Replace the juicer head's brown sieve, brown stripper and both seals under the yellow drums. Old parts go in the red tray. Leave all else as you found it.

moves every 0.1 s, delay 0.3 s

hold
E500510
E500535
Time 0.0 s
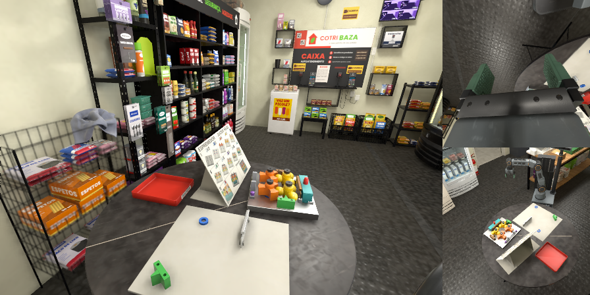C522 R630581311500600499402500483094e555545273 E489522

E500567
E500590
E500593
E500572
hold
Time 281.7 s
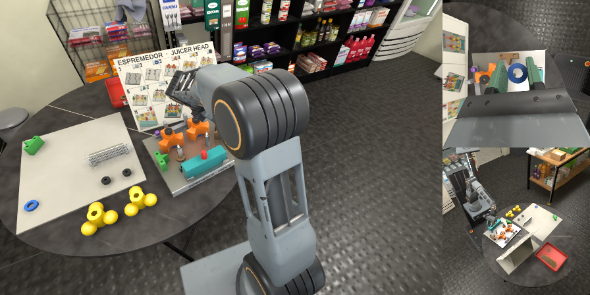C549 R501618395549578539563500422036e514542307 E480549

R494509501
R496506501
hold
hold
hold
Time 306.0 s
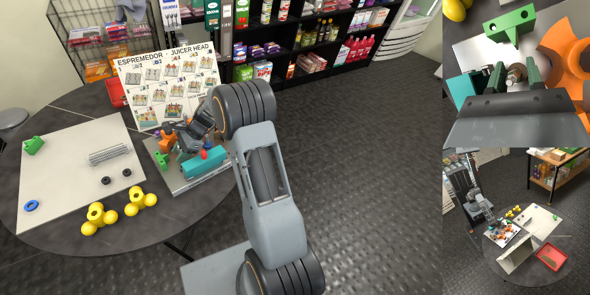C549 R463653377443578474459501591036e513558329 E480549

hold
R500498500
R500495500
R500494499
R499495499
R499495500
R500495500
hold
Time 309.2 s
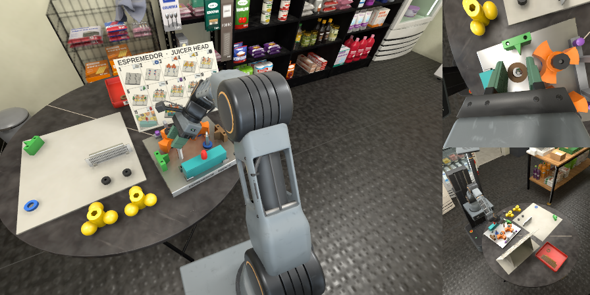C549 R463632376443578474459500591036e516550321 E480549

hold
hold
R501492500
R503482500
R509472500
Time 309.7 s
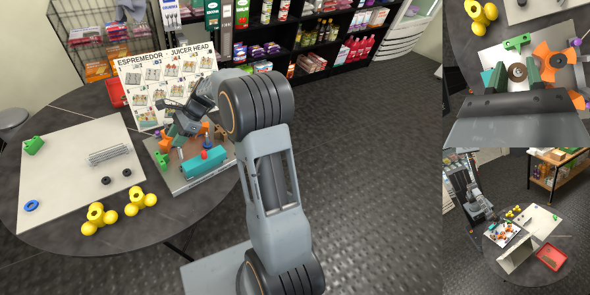C549 R463631377443578475459500591036e516550320 E480549

R515468501500501500500
R524472501500504500500
R532481499500507500500
R538490499499509500500
R541494500499509500500
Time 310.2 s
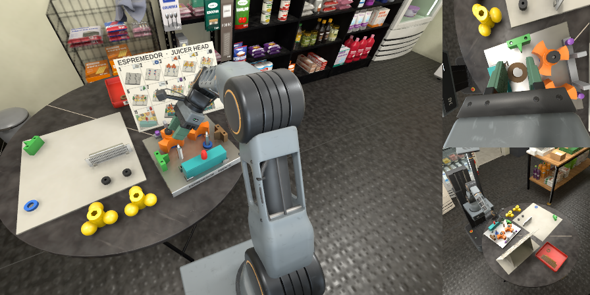C549 R467621377442578475460500592036e519546316 E480549

R542497499500509500500
R543497498500509499500
R543497497500510499500
R543497497500510500500
R544496498500509500500
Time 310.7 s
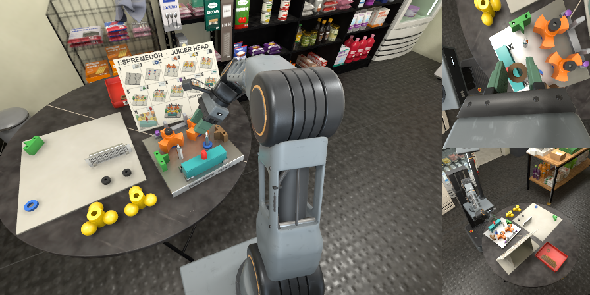C549 R486615376439577484474500597036e527541308 E480549

R544496500500509499500
R544496500500510499500
R543496499500510500500
R544496498500509500500
R545496497499509500500
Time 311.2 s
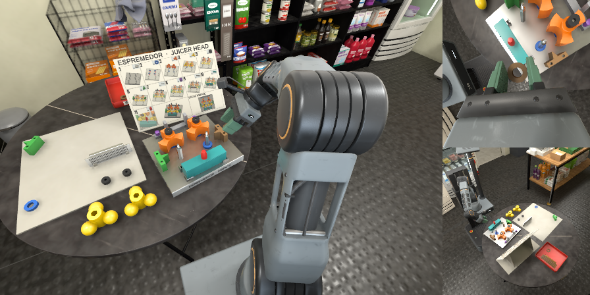C549 R509613375437578495492500600036e534538301 E480549

R545496497499510499500
R545495498500510499500
R544495498500509500500
R545496498500509500500
R545497498500510499500
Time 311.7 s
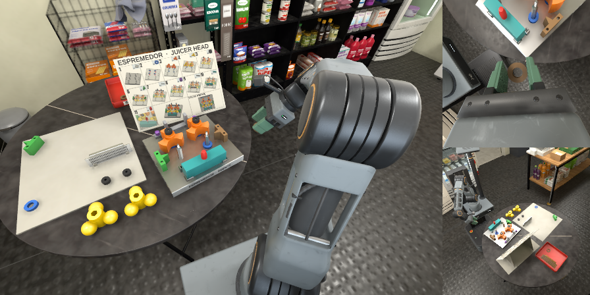C549 R533610374437578506510500599036e539537298 E480549

R544497498500510499500
R544496498500510500500
R543496498500509500500
R538496499500508500500
R531496500500507500500
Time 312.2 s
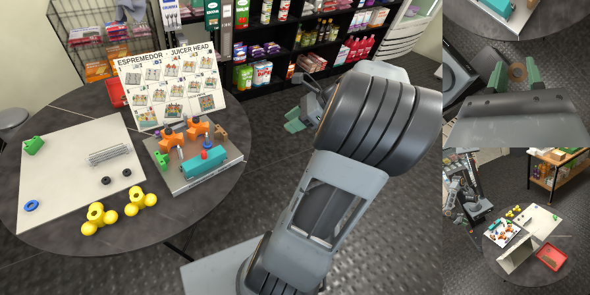C549 R557608372440578517527500596036e546538297 E480549

R523497499500506500500
R517498499500504499500
R511499500500503499500
R507501500
R504501500
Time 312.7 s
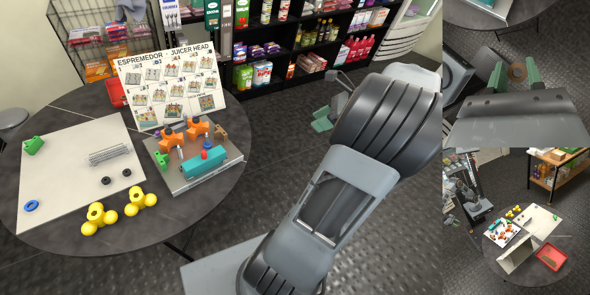C549 R575606371442577526541500591036e552540298 E480549

hold
hold
hold
hold
B500500504
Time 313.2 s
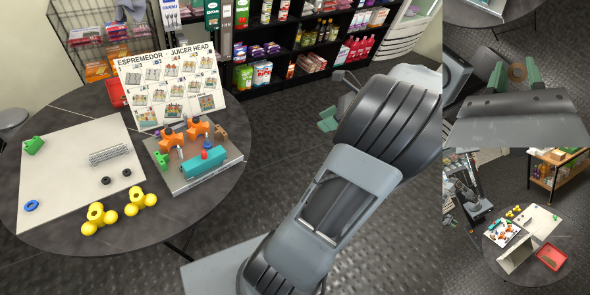C549 R579606371444578527543500590036e553540299 E480549

B500500510
B500500518
B500500524
R499500500 B500500529
B500500534
R499499501 B500500539
B500500544
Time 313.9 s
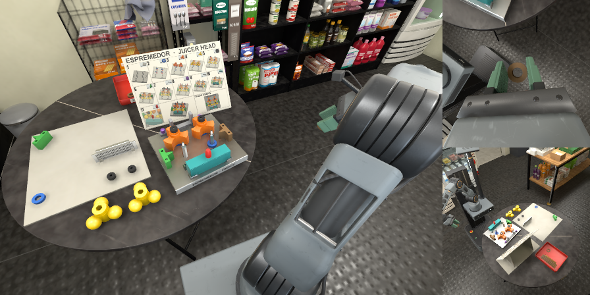C549 R579606371444578527543500590036e553540299 E480549

B500500549
B500500554
B500500559
B500500563
R499500500 B500500566
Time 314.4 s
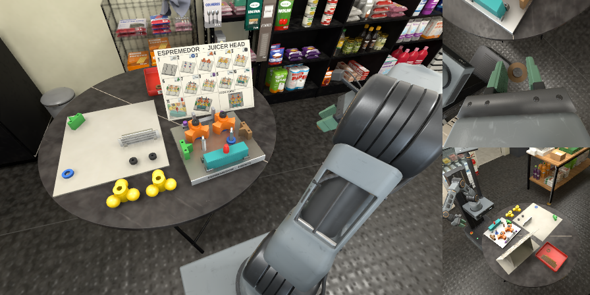C549 R578606372444578527543500590036e553540299 E480549

B500500570
B500500574
B500500577
B500500580
B500500583
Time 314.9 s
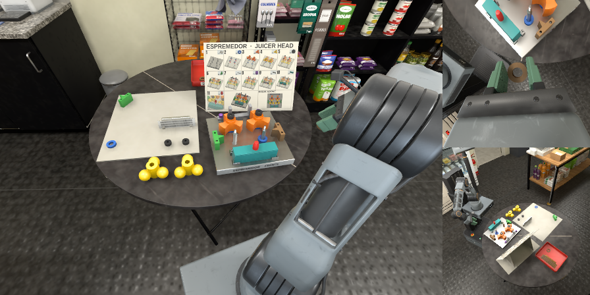C549 R578606372444578527543500590036e553540299 E480549

B500500585
B500500586
B500500588
B500500589
B500500590
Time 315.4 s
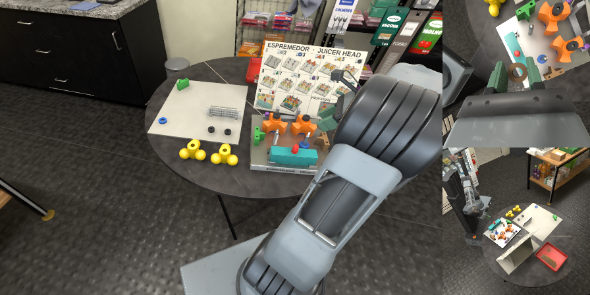C549 R578606372444578527543500590036e553540299 E480549

B500500589
B500500590
B500500589
B500500588
B500500586
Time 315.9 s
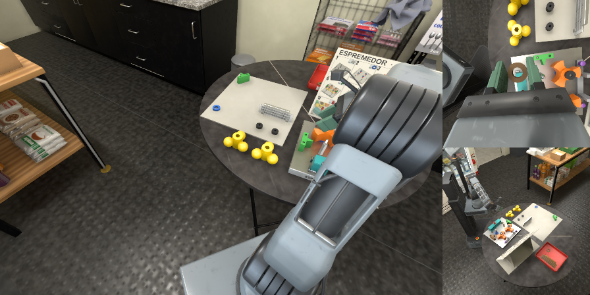C549 R578606372444578527543500590036e553540299 E480549

B500500585
B500500583
B500500581
B500500578
B500500575
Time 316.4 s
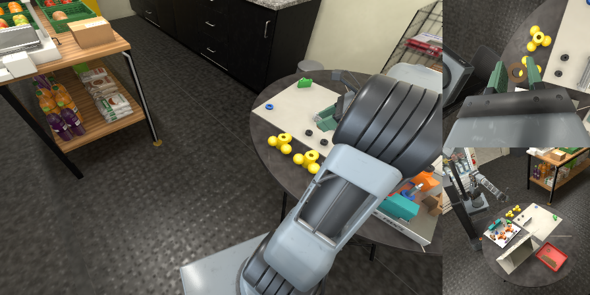C549 R578606372444578527543500590036e553540299 E480549

B500500571
B500500567
B500500563
B500500558
B500500554
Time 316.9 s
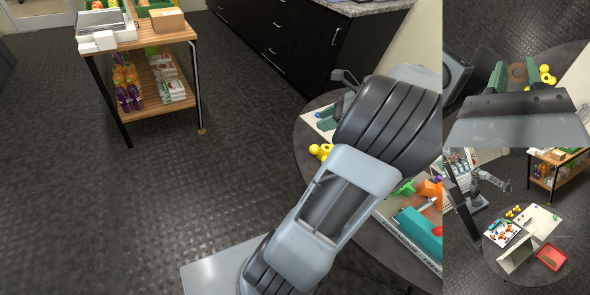C549 R578606372444578527543500590036e553540299 E480549

B500500549
B500500545
R501500500 B500500539
B500500534
B500500528
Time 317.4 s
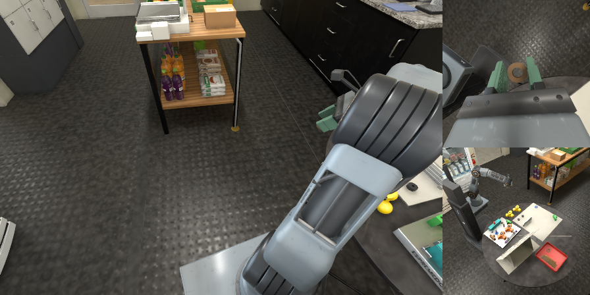C549 R578606372444578527543500590036e553540299 E480549

B500500523
B500500517
R501500499 B500500511
hold
hold
